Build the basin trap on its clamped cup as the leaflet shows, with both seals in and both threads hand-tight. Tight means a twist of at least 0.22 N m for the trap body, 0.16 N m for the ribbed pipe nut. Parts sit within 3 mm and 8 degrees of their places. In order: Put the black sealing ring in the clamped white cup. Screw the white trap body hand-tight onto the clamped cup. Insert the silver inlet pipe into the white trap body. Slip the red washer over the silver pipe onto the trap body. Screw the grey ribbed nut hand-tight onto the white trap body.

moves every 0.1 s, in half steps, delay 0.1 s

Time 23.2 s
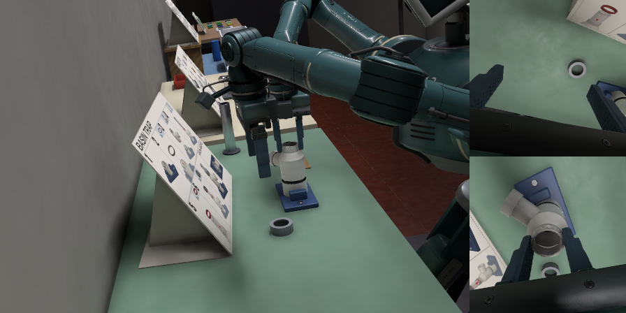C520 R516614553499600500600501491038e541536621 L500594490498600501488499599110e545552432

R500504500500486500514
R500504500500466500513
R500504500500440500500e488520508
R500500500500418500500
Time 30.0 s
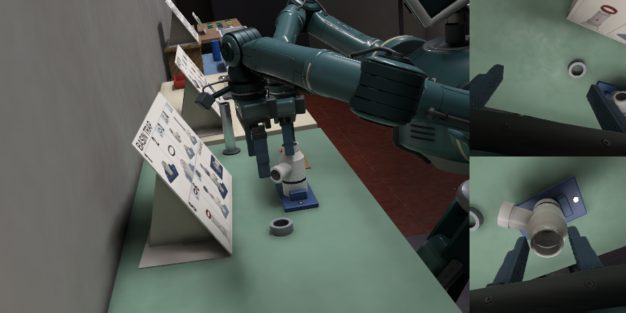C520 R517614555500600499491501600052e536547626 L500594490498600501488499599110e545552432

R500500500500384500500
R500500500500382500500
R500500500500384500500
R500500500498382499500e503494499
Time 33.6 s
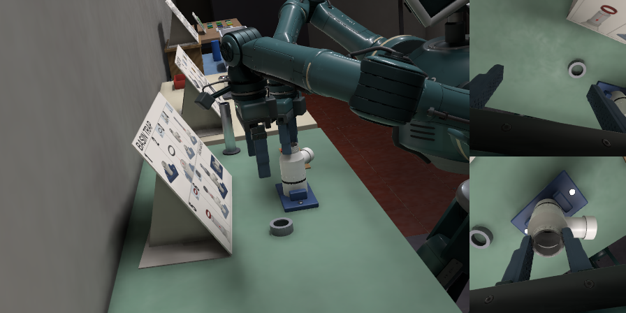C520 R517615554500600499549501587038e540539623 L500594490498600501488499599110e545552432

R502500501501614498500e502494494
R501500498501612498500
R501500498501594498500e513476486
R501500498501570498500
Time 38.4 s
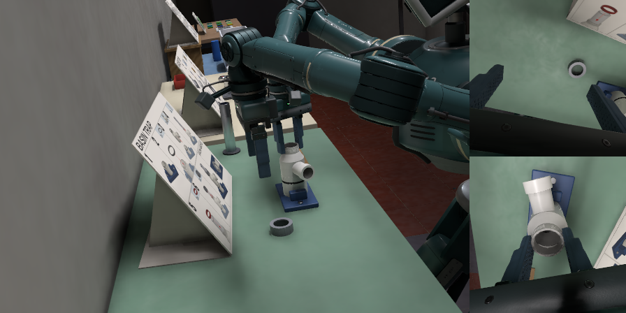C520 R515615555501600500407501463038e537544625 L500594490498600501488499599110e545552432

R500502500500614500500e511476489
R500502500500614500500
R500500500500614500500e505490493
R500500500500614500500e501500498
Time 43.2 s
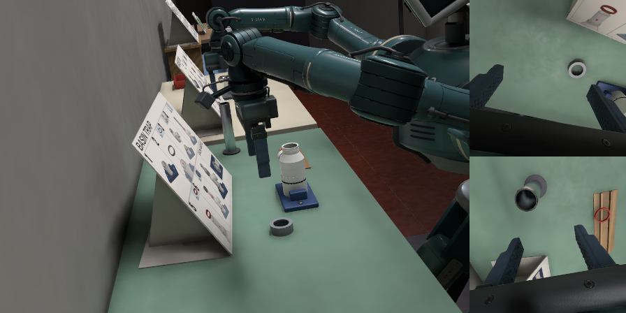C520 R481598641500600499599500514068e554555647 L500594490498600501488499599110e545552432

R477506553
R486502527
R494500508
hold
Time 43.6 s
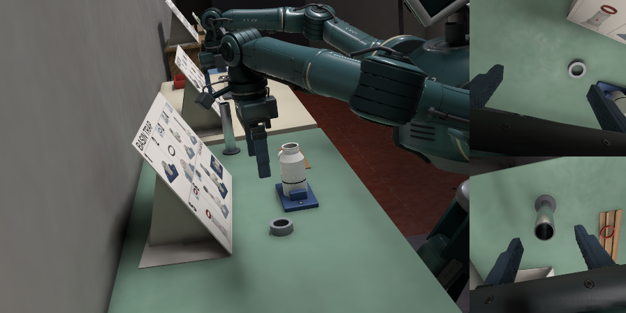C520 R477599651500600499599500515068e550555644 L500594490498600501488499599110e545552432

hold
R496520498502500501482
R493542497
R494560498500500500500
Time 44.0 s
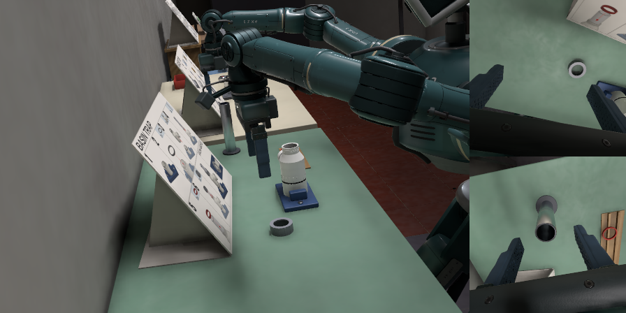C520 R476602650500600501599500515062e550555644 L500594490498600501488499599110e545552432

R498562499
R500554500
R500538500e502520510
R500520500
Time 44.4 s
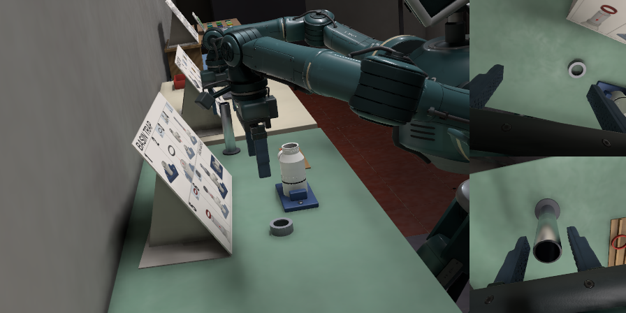C520 R476614650500600500599500515050e550559646 L500594490498600501488499599110e545552432

R500508500
hold
hold
R500500500500500500473
hold
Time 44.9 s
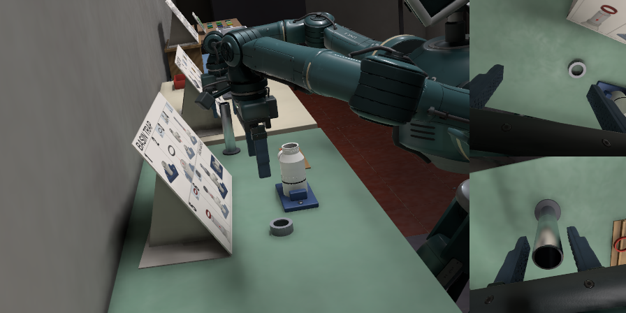C520 R476616650500600500599500515050e550561647 L500594490498600501488499599110e545552431

hold
hold
hold
hold
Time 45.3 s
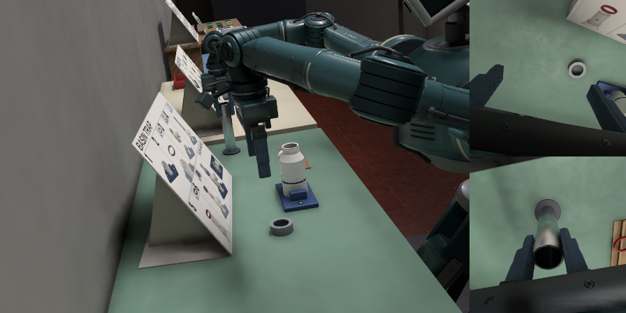C520 R476616650499600500599500515032e550561647 L500594490498600501488499599110e545552431

R500496500
R500478500
R501456498
R501440492
R505432483
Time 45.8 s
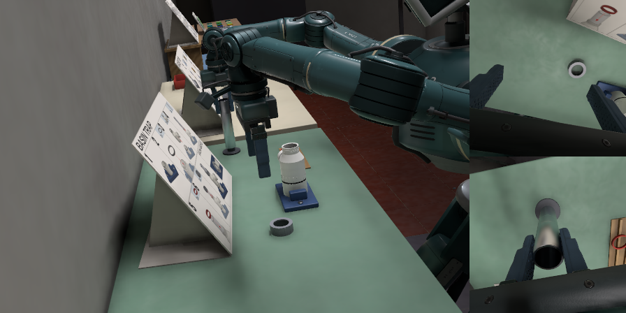C520 R476611650499600500599500515032e550559646 L500594490498600501488499599110e545552431

R516430461
R527432437
R534440419500498500500e523482503
R536450411e521484502
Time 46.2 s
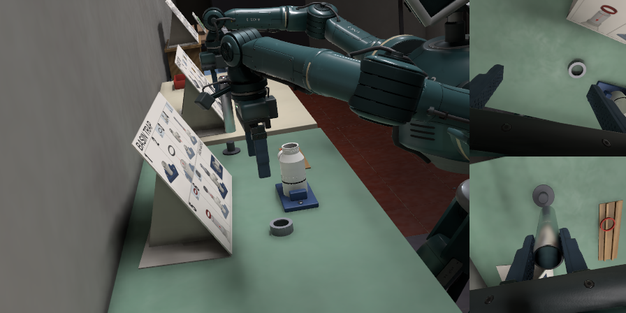C520 R479597642499600501599501515032e552554645 L500594490498600501488499599110e545552432

R538460410e516488503
R540466406498498499500
R543474403
R542476402
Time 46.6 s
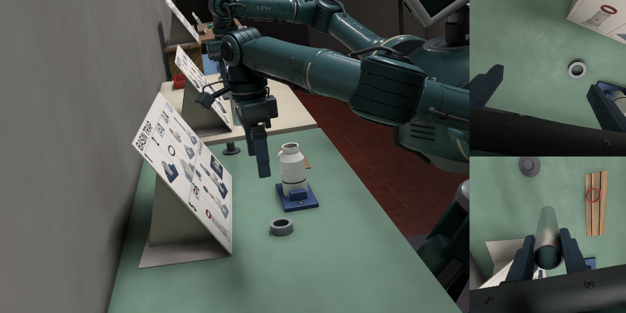C520 R487588623499600501599501516032e556551645 L500594490498600501488499599110e545552432

R542480402498498499500
R540484400
R541486398500498500500e492472477
R542486396500498500500e489470474
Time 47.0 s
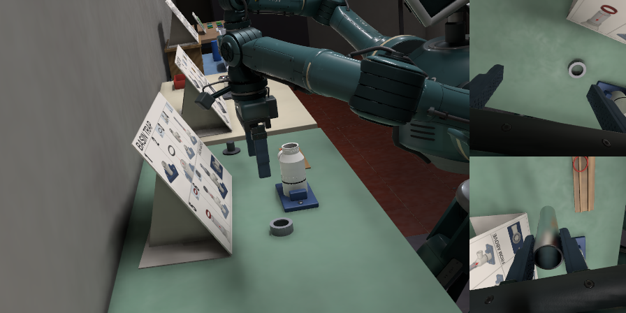C520 R497583600499600501598501518032e557543641 L500594490498600501488499599110e545552432

R541490398498498499500e489468469
R543492399498498499500e490464463
R543494399498498499500e488462458
R543496399498498499500e485460452
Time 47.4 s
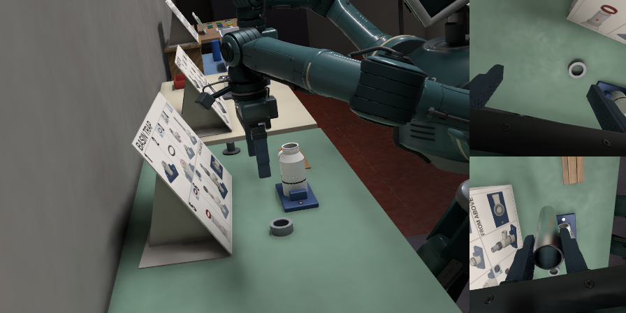C520 R505581582499600501598501519032e555538636 L500594490498600501488499599110e545552432

R541500398e485460448
R539504404e484464445
R532504420498498499500e487474453
R522504444e491482466
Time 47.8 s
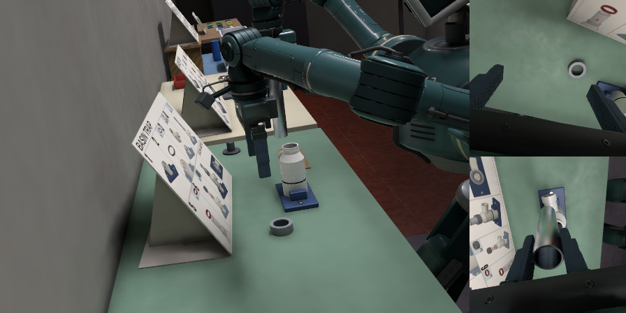C520 R514581561499600501598501520032e553530625 L500594490498600501488499599110e545552432

R511504470
hold
R501500498
hold
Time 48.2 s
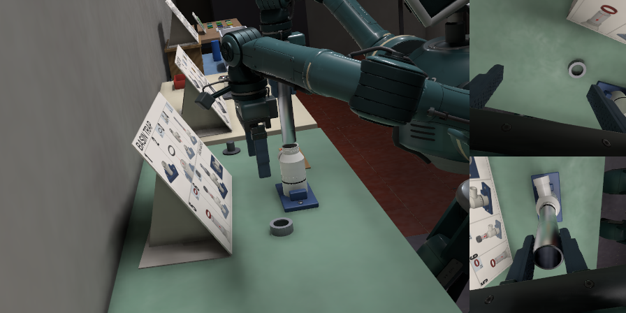C520 R517582553499600500598501520032e551527621 L500594490498600501488499599110e545552432

R500500500
R500508500
R500516500
R499518502
R497512501
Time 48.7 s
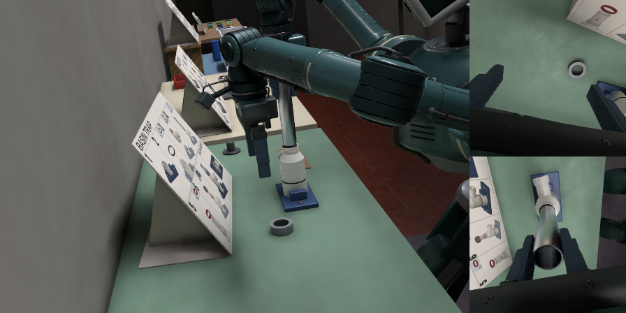C520 R517584553499600500598501520032e551528621 L500594490498600501488499599110e545552432

R498506499
R500502500
hold
hold
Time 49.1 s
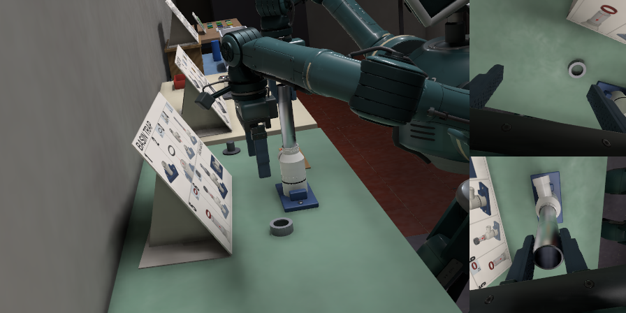C520 R517585553499600500598501520032e551528621 L500594490498600501488499599110e545552432

R500520500
R501544498
R502568501e480518507
R502580501e475522507
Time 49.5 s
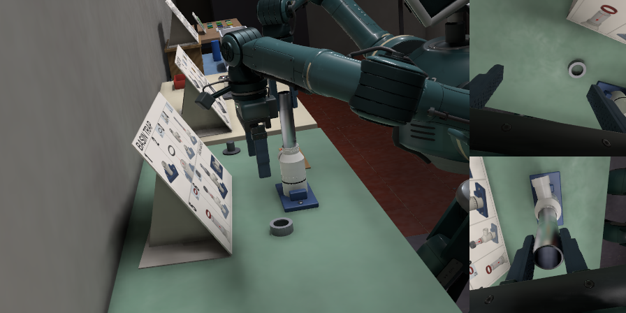C520 R517591553499600500598501521032e550528621 L500594490498600501488499599110e545552432

R502582501e477520503
R500570500
R500548500
R500528500
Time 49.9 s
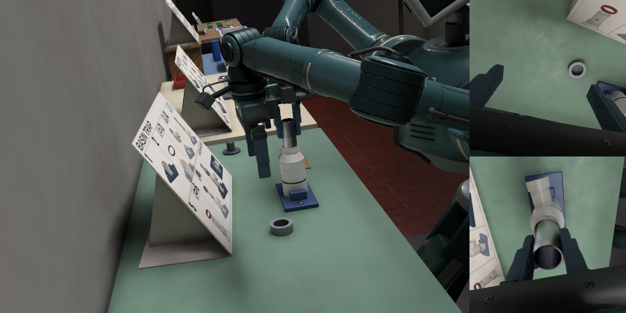C520 R517607553499600500598501520032e545532622 L500594490498600501488499599110e545552432

R502514501
hold
hold
R500502500500500500537
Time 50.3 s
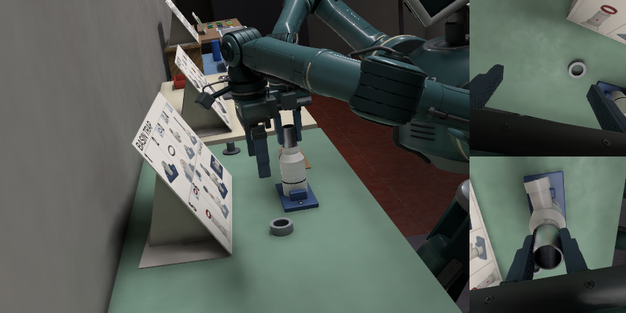C520 R517610553499600500598501520032e544533621 L500594490498600501488499599110e545552432

hold
R500500500
hold
hold
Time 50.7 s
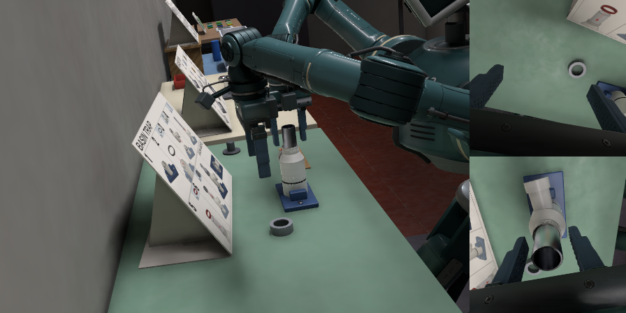C520 R517610553499600500598501520058e544533621 L500594490498600501488499599110e545552432

hold
hold
hold
R500486500
R500460500
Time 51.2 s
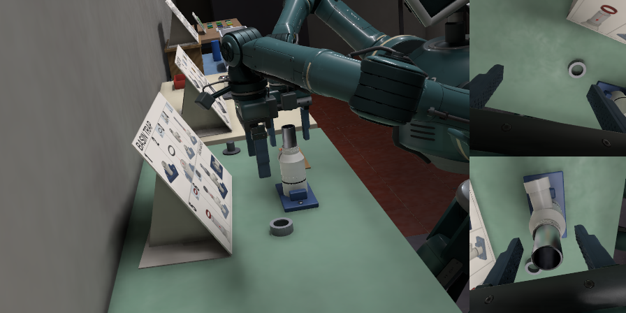C520 R517610553499600500598501520069e544533621 L500594490498600501488499599110e545552432

R500444511500498500500e520496515
R501444533500496500500e524508534
R501468564501490498500
R501500590500480500500
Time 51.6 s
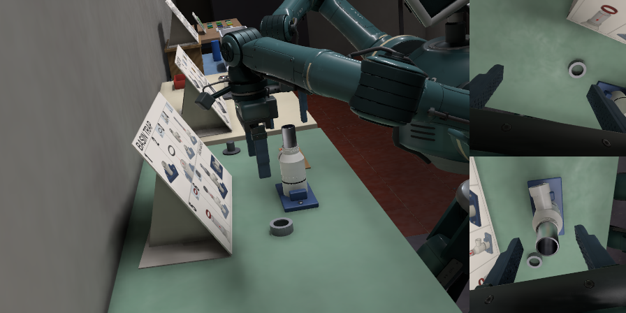C520 R517599558499600500597501523069e548533625 L500594490498600501488499599110e545552432

R503528606500468500500
R503538610500456500500e540586589
R501542609501446498500e539596582
R502544607503438499500e544602571
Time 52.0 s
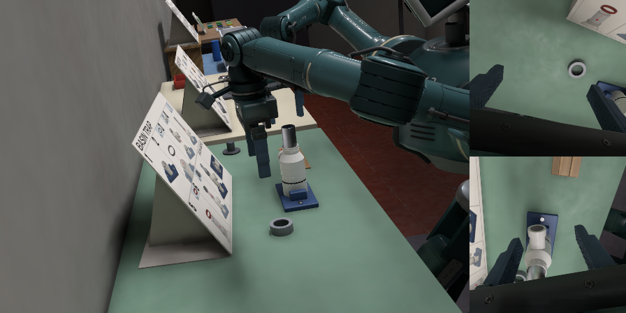C520 R518604580499600499588501547069e557546642 L500594490498600501488499599110e545552432

R503548606502432501500
R501550605502430501500
R499554604502432501500
R500558602502434501500
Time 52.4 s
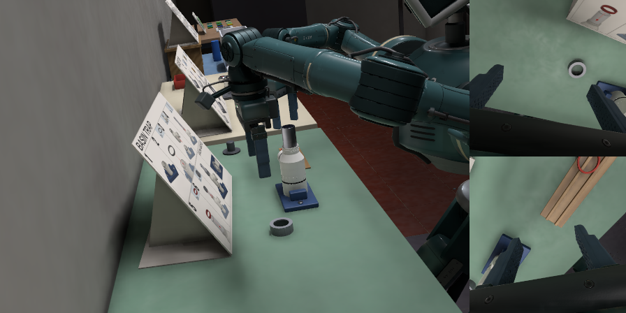C520 R518614603500600499556501583069e567568656 L500594490498600501488499599110e545552432

R500564598503442499500
R500570596503450499500e549602503
R500568581502462501500e545578497
R500554556502474501500e534550497
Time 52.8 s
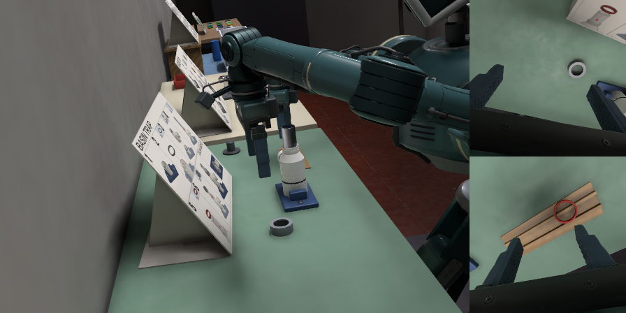C520 R518629625500600498517502599069e580596659 L500594490498600501488499599110e545552431

R501536533502484501500
R499516513
R500504504
hold
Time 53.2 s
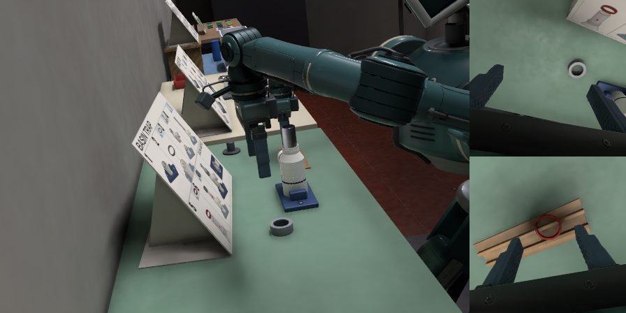C520 R519634629500600499510501600069e583600659 L500594490498600501488499599110e545552432

hold
R498516499500500500488
R496532500
R497538501
R499532502502500501500
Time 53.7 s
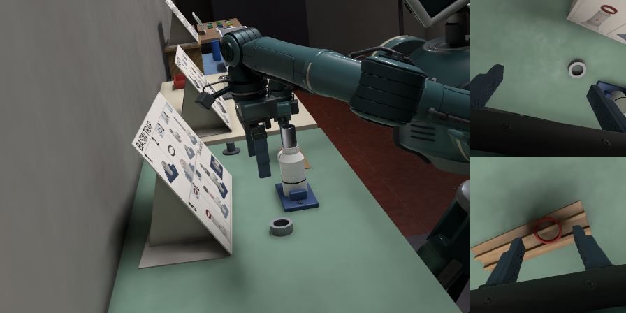C520 R518637629500600499510501600059e583601659 L500594490498600501488499599110e545552432

R500520500
hold
hold
R500500500500500500473
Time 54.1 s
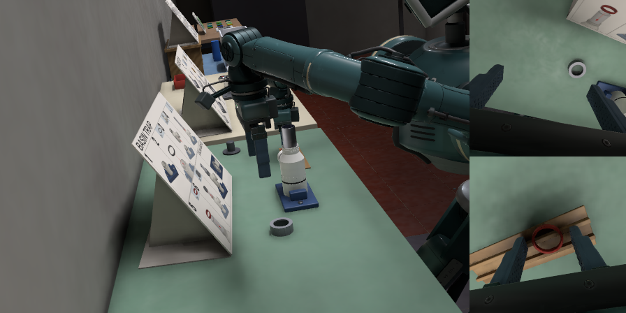C520 R518642630500600500510500600056e584602659 L500594490498600501488499599110e545552432

hold
hold
hold
hold
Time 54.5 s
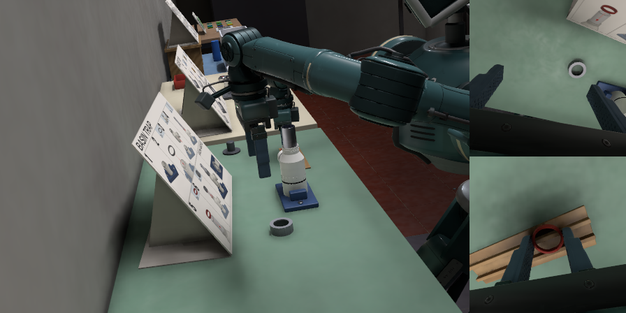C520 R518642630500600500510500600038e584602659 L500594490498600501488499599110e545552432

hold
R500496500
R501472498
R501444494
R500418480
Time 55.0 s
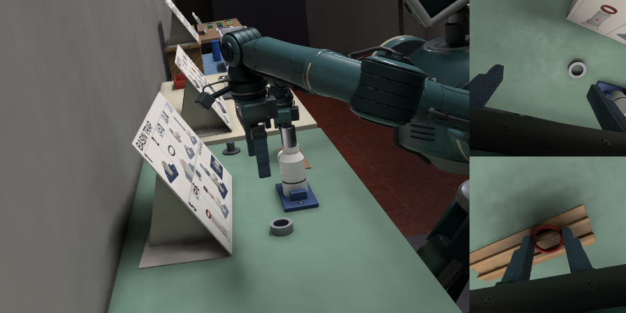C520 R518640629500600500510500600038e584601659 L500594490498600501488499599110e545552432

R499404462
R500402444
R501410431
R500420419
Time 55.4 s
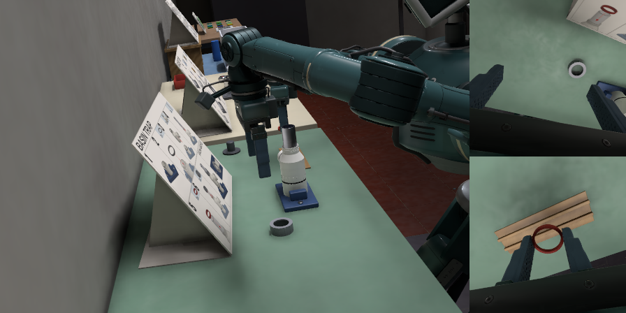C520 R518621622500600500510500600038e576590659 L500594490498600501488499599110e545552432

R499426410498500499500
R498436403
R497444399e454396461
R498454393
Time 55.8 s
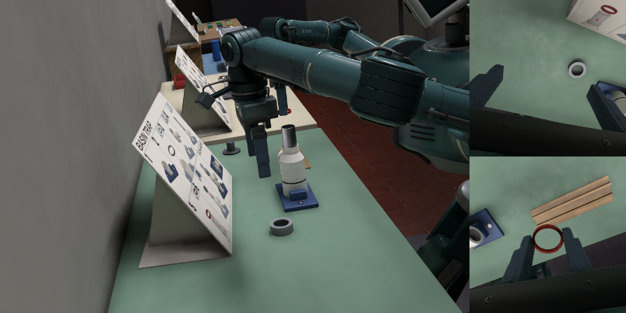C520 R518603601500600501510499600038e565561653 L500594490498600501488499599110e545552432

R498464388
R497472386
R497480386e450426424
R497494386e449440422
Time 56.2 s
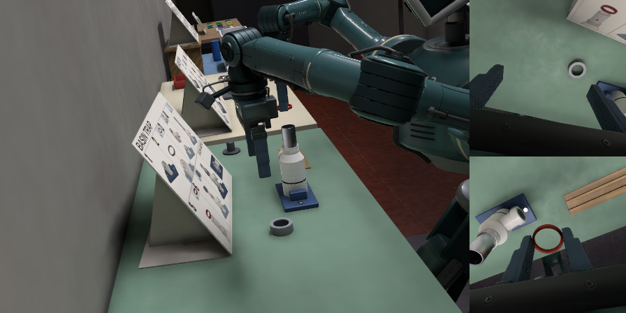C520 R518596581500600501510499600038e557545643 L500594490498600501488499599110e545552432

R496506387e450450418
R498510408e461464429
R498510434e471480451
R499508467e484492476
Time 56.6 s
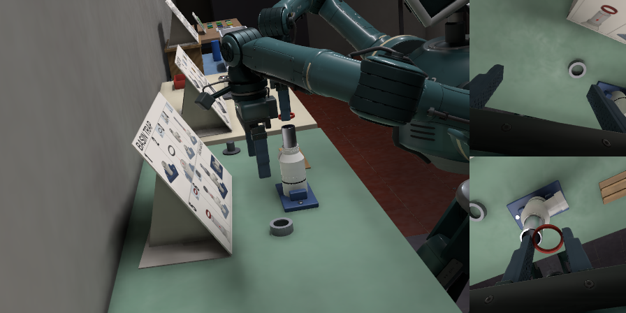C520 R518597557500600501510499600038e546533624 L500594490498600501488499599110e545552432

R498504488
hold
hold
R500508500
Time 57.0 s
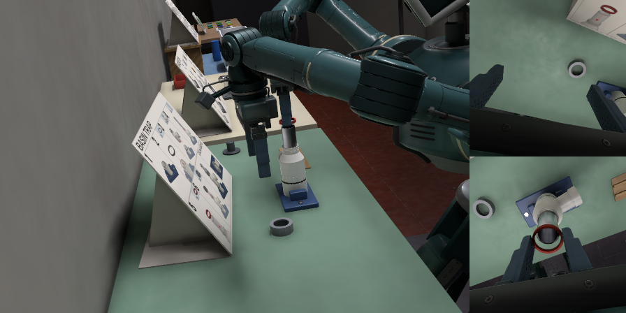C520 R517597554500600500510500600038e545533623 L500594490498600501488499599110e545552432

R499516502
R499518502
R499514502
R500508500
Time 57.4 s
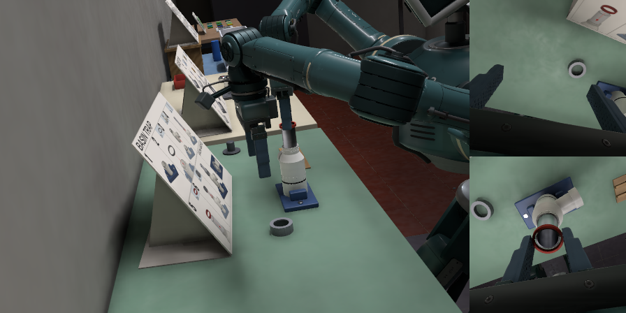C520 R517600555500600500510500600038e545533623 L500594490498600501488499599110e545552432

hold
hold
R500516500
R500532500
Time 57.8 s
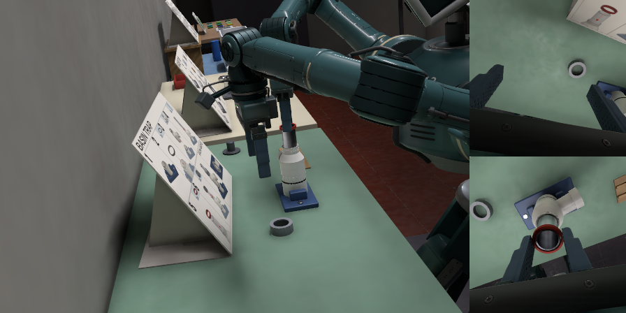C520 R517601555500600500510500600038e545534623 L500594490498600501488499599110e545552432

R500542500e482524507
R500542500e476534511
R500534500e482526507
R500522500
